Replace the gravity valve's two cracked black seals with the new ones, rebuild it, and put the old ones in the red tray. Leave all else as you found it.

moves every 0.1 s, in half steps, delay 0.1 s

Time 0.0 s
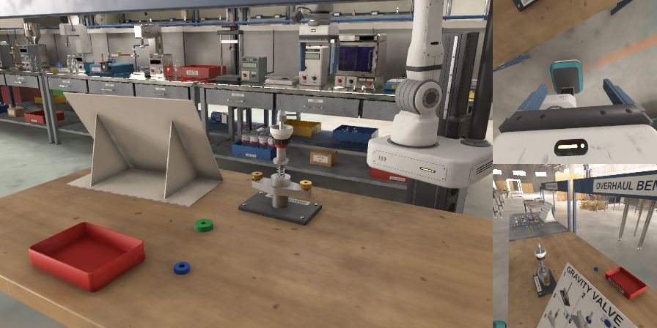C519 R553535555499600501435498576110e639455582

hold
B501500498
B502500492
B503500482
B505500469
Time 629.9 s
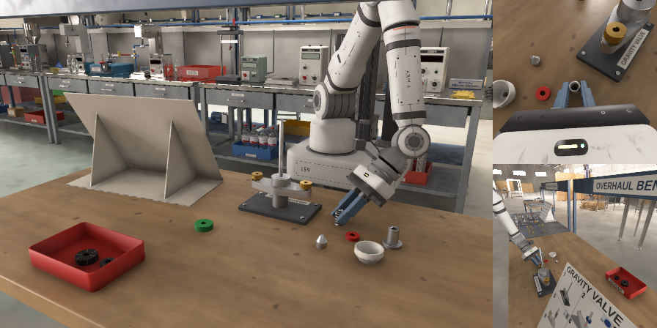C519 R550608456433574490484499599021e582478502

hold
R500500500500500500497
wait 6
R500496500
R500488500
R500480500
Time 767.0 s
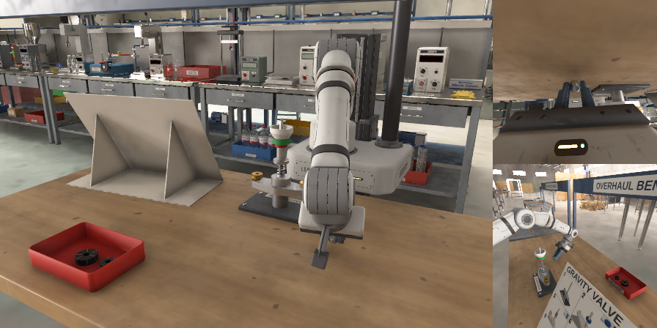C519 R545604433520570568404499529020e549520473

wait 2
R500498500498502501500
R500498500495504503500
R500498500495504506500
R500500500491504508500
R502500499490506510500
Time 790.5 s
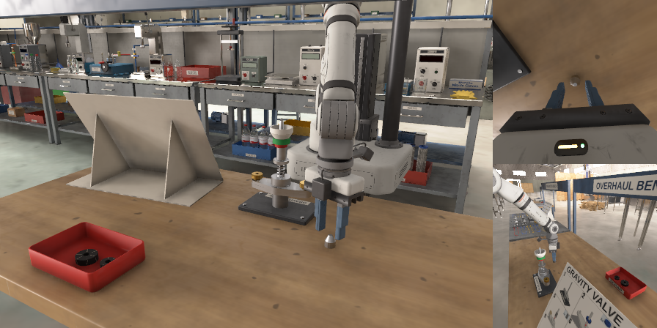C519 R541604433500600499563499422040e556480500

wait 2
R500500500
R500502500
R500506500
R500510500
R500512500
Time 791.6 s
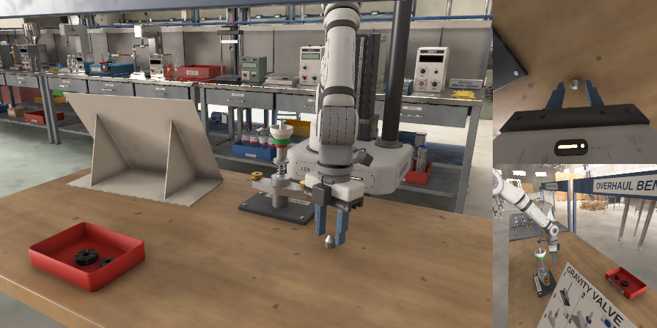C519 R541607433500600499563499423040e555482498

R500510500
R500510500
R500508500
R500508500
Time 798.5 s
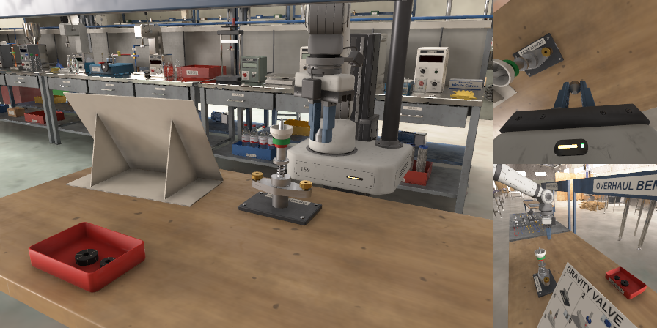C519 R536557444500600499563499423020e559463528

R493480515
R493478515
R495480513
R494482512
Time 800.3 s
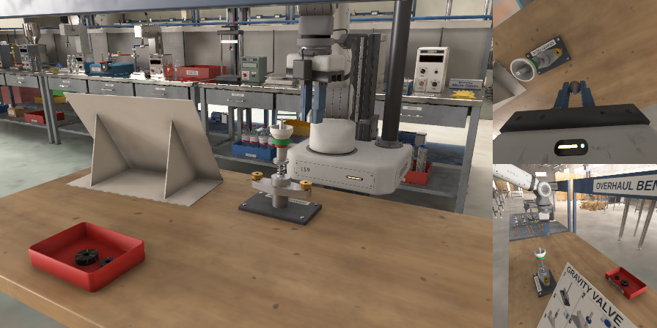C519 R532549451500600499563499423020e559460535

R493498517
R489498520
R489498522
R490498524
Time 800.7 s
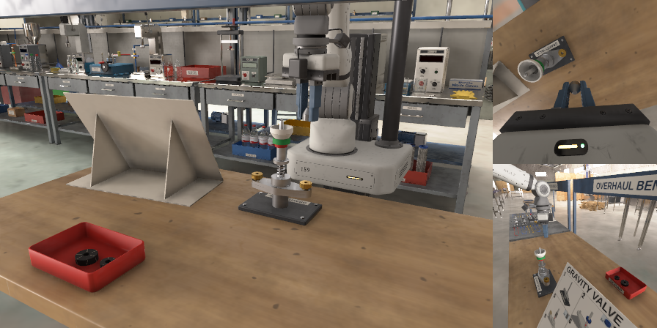C519 R530549455500600499563499423020e559459538

R490498524
R489500522
R489500522
R490498524
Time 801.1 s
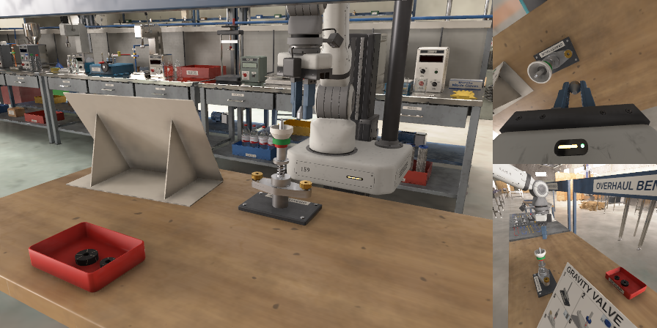C519 R528549459500600499563499423020e560458542

R490498524
R489500522
R489500522
R490500521
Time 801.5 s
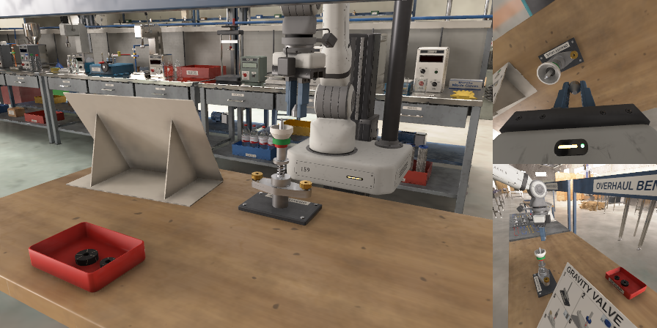C519 R526549464500600499563499423020e560457545

R490498521
R489500520
R489500520
R491500518
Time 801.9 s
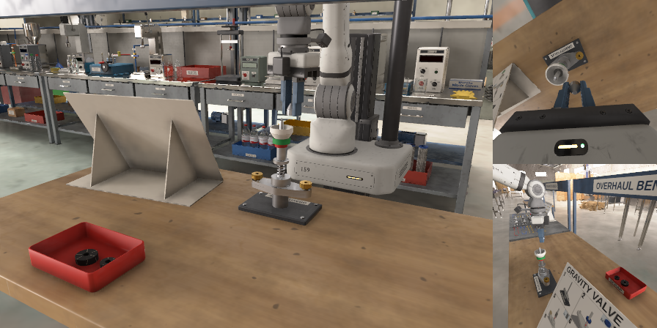C519 R524549468500600499563499423020e561457548

R491500518
R493502517
R493502517
R493502517
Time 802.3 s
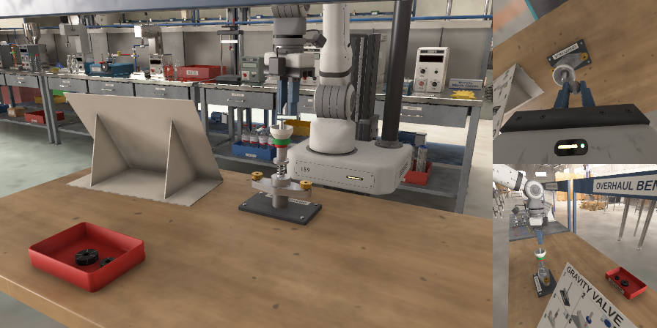C519 R522550472500600499563499423020e561456550

R493502517
R493502517
R493502515
R494500512
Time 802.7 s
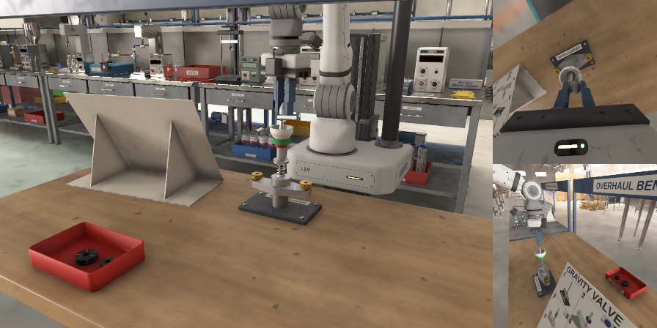C519 R520550476500600499563499423020e562456552

R495500511
R496500508
R497500507
R499500503
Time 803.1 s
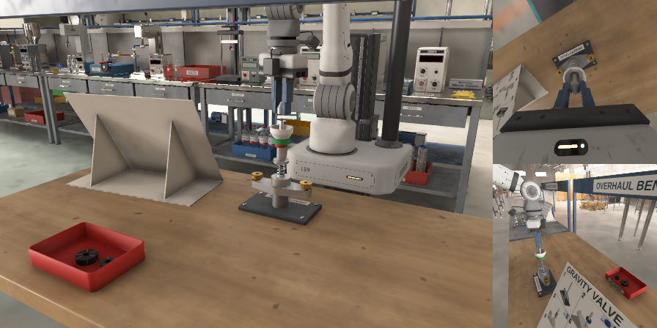C519 R519550478500600499563499423020e562456554

hold
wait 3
R500500500
R500502500
R500504500
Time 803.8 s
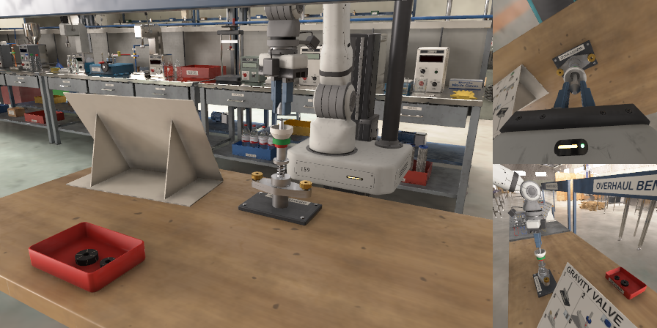C519 R519551478500600499563499423020e562456554

R500504500
R500504500
R500504500
hold
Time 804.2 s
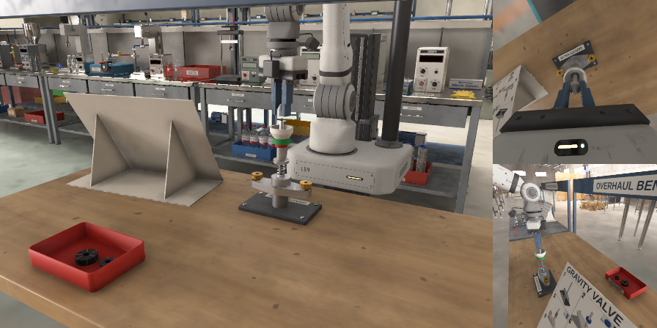C519 R519552478500600499563499423020e562456553

R500502500
R500502500
R500502500
R500502500
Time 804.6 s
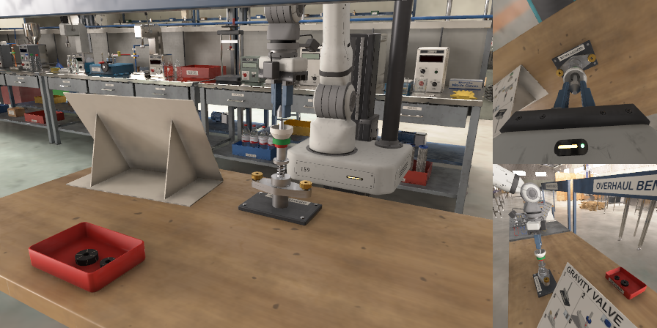C519 R519552478500600499563499423020e562456553

hold
R500502500
hold
R500502500
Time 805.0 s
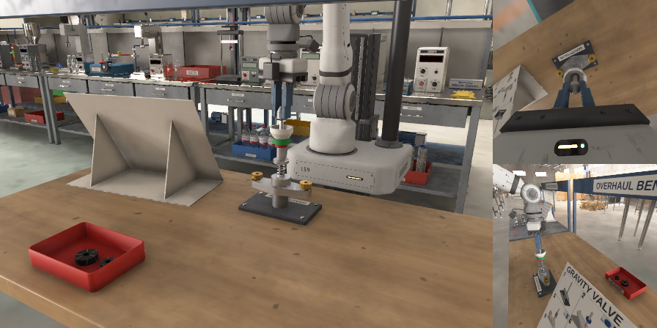C519 R519553478500600499563499423020e562456553

hold
R500502500
R500502500
R500502500
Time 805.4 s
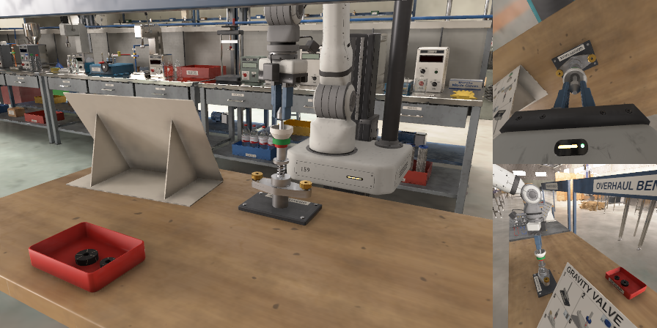C519 R519553478500600499563499423020e562456553

hold
R500500500
R500502500
hold
R500504500
R500500500
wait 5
R500500500500510500500
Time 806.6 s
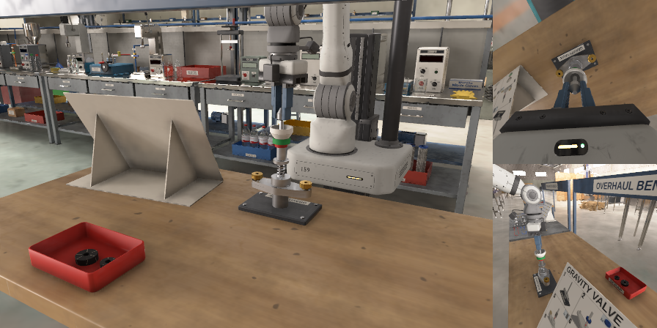C519 R519554478500600499563499423020e562456553

R500500500500522500500
R500500500500534500500
R500500500500542500500
R500502500500546500500
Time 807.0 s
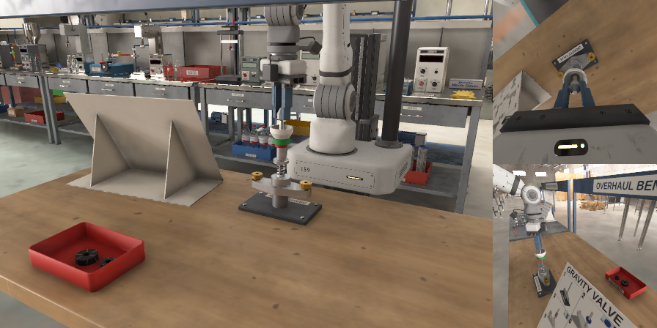C519 R519554478500600499552499415020e561456553

R500502500500548500500
R500502500500548500500
R500502500500546500500
R500502500500538500500
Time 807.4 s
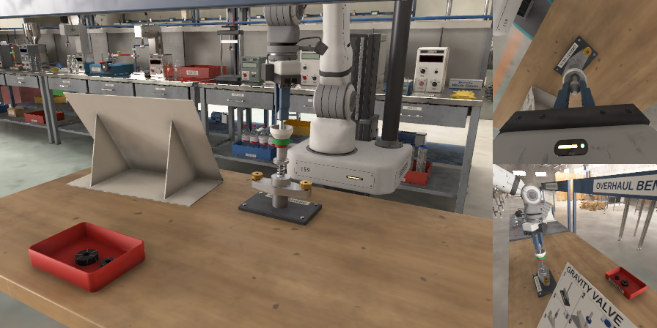C519 R519554478500600499520499402020e561456553

R500502500500528500500
R500502500500516500500
hold
hold
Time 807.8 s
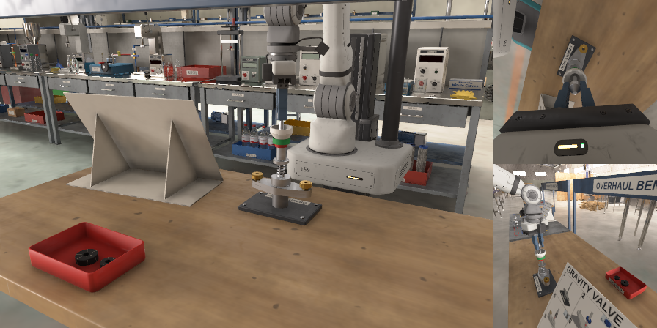C519 R519554478499600499499499400020e561456553

R500502500500516500500
R500502500500536500500
R500502500498558501500
R500502500498574501500
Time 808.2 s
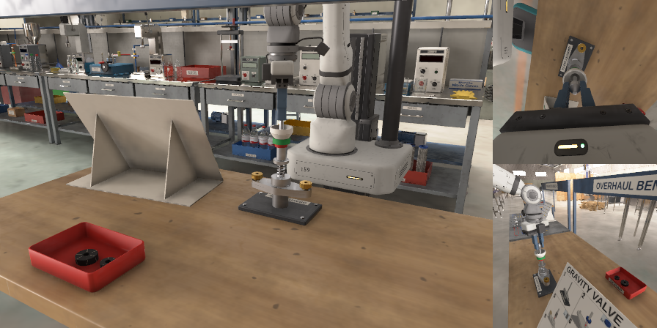C519 R519554479499600499490499400020e561456553

R500502500500582500500
R500502500500584500500
R500502500500584500500
R500502500500584500500
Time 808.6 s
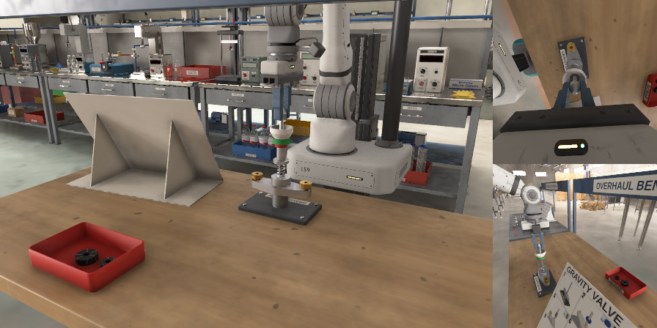C519 R520554479498600499435498424020e562456553

R500502500500584500500
R500502500500584500500
R500502500500584500500
R500502500500584500500
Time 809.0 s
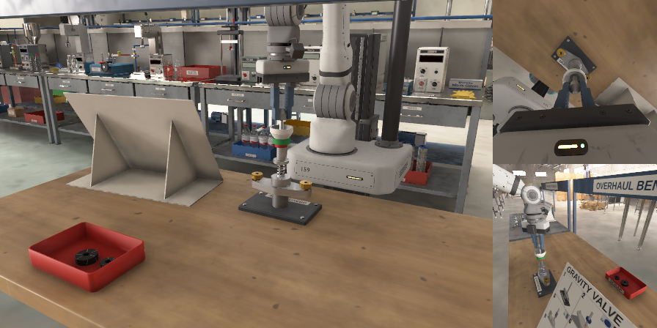C519 R520554479498600501403498475020e561456553

R500502500498584501500
R500502500498584501500
R500502500500584500500
R500502500500584500500
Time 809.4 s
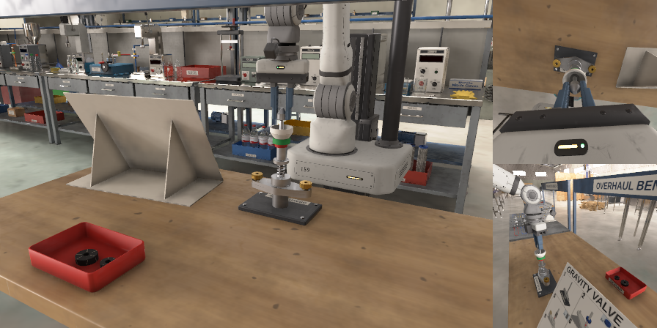C519 R521554479498600501406498535020e562456553

R500502500500584500500
R500502500500584500500
R500504500500584500500
R500504500500584500500
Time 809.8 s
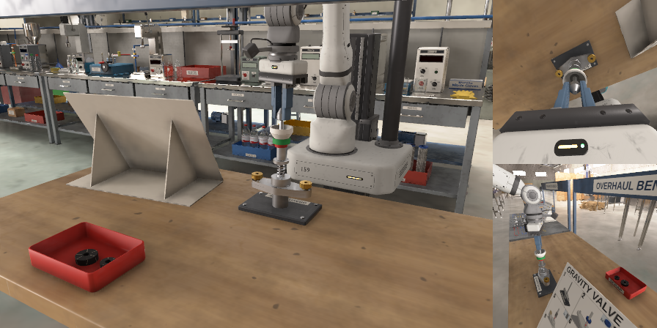C519 R521554478499600502443498582020e561456553

R500504500500584500500
R500504500500584500500
R500504500500584500500
R500504500500584500500
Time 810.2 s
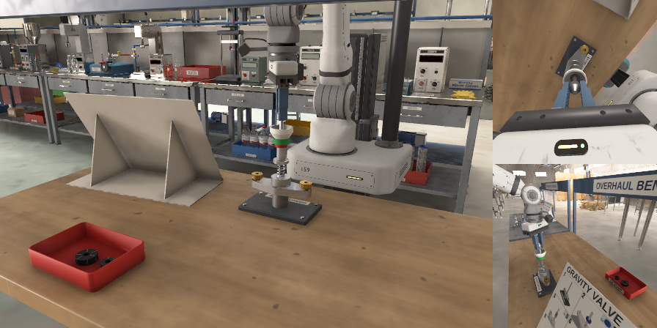C519 R521554478500600502500498600020e561456552

R500504500500584500500
R500504500500584500500
R500504500500586500500
R500504500500586500500
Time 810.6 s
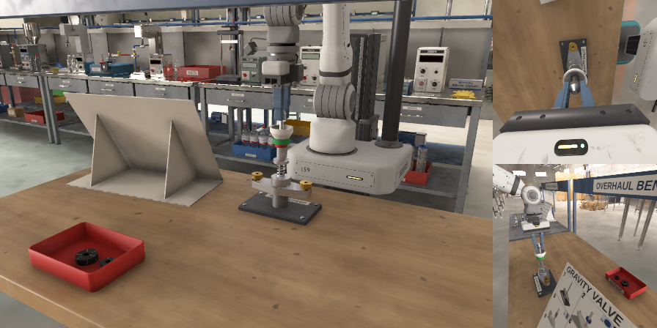C519 R521554477501600501558498582020e561456552

R500504500500584500500
R500504500500584500500
R500504500500584500500
R500504500500580500500
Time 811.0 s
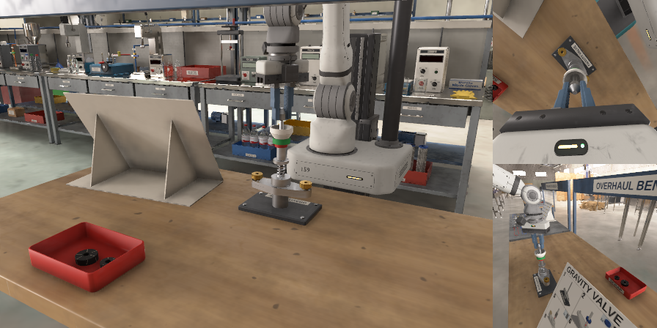C519 R520554477502600500594499533020e561456552

R500504500500566500500
R500504500500550500500
R500504500500528500500
hold
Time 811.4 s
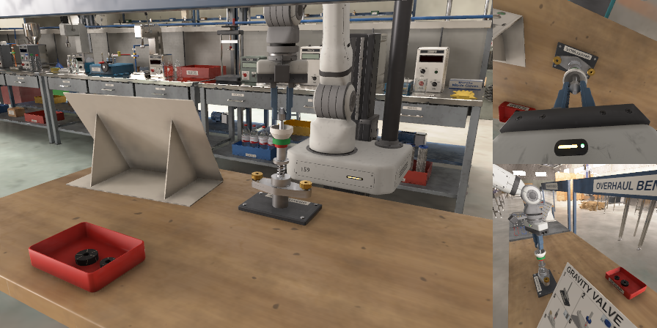C519 R520554477501600499599499486020e561456552

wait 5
R500502500
hold
R500500500
hold
hold
R500498500
hold
R500496500
hold
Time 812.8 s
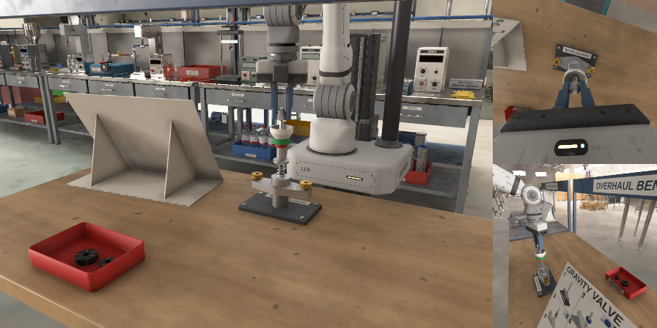C519 R520554477501600499598498481020e561456553

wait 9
R500498500
hold
R500500500
hold
hold
R500500500500500500515
R500500500500500500510
hold
hold
hold
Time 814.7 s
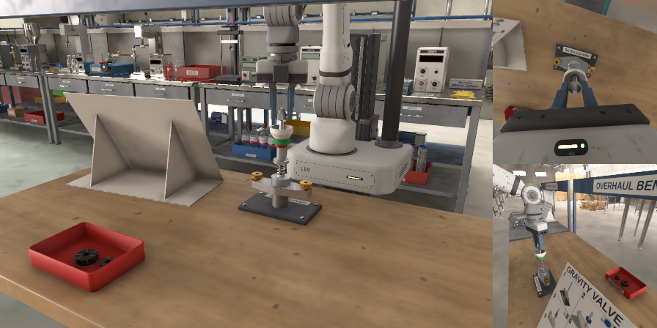C519 R520554477501600499598498481030e561456552

hold
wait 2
R500500500500478500500
R500500500500452500500
R500500500500424500500
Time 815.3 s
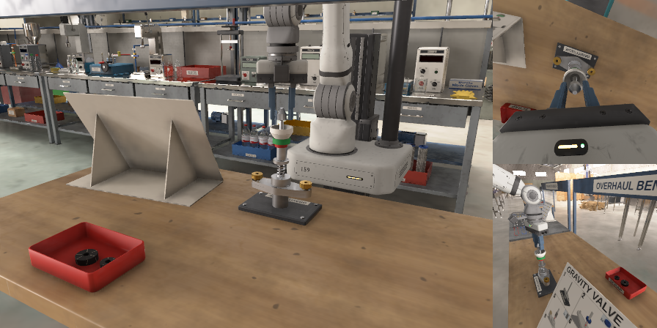C519 R520554477502600500600498492030e561456552

R500500500500402500500
R500500500500392500500
R500500500500390500500
R500498500500390500500
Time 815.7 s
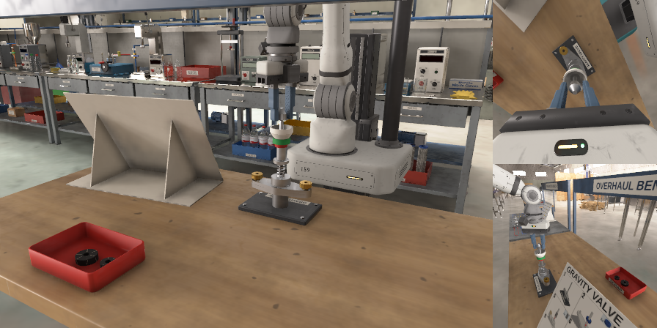C519 R520554477501600501582499558030e561456552

R500498500500390500500
R500500500500390500500
R500500500500390500500
R500500500500390500500
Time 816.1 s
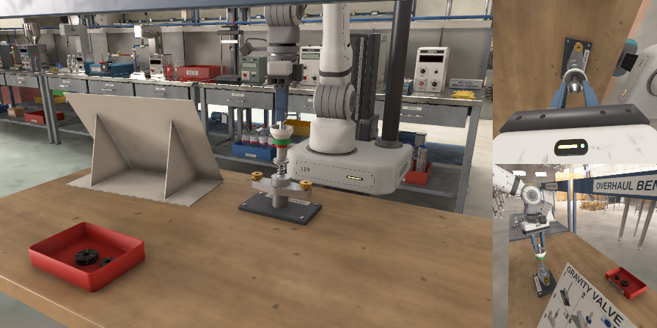C519 R521554478500600501516499599030e561456553

R500500500500390500500
R501500502500390500500
R501500502500390500500
R500500500500390500500
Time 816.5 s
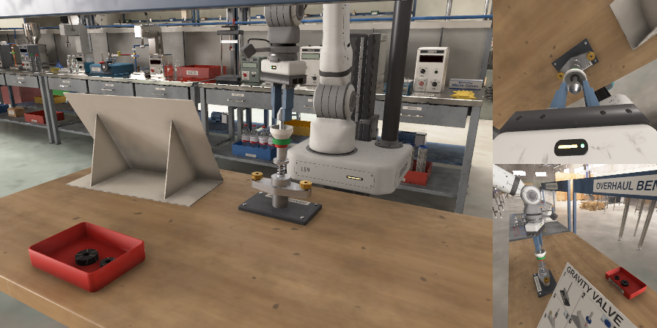C519 R521554478499600501440499580030e562456553

R500500500500390500500
R500500500501390502500
R500500500501390502500
R500500500502390499500
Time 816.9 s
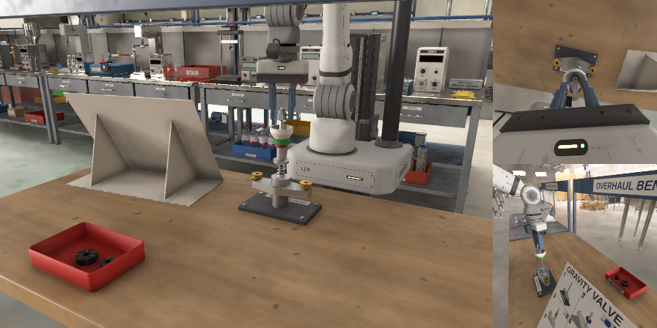C519 R521554479498600500401498513030e562456553

R500500500502390499500
R500500500500390500500
R500498500500390500500
R498498501500390500500
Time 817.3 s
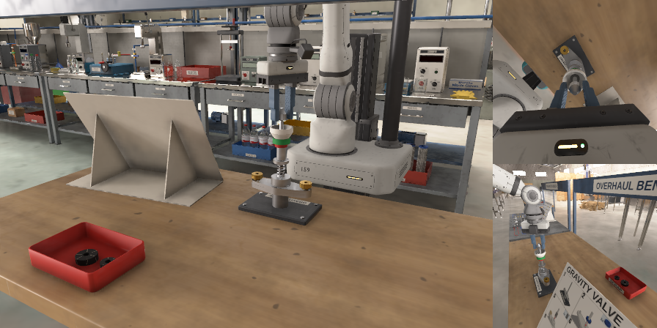C519 R520554479499600500421499438030e561456553

R497500499500390500500
R500500500500390500500
R502500499500390500500
R500500500500390500500
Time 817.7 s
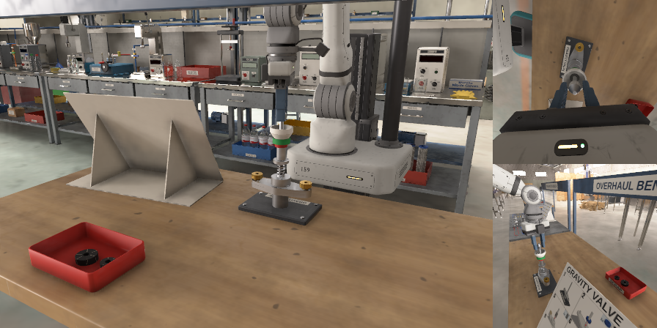C519 R519554479499600499479499402030e561456552

R500500500500394500500
R500498500500412500500
R500498500500436500500
R500500500500464500500
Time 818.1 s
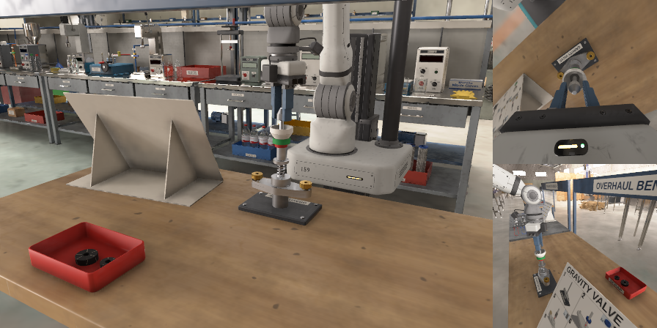C519 R519554478500600499555499417030e561456552

hold
hold
hold
R500498500500500500470
hold
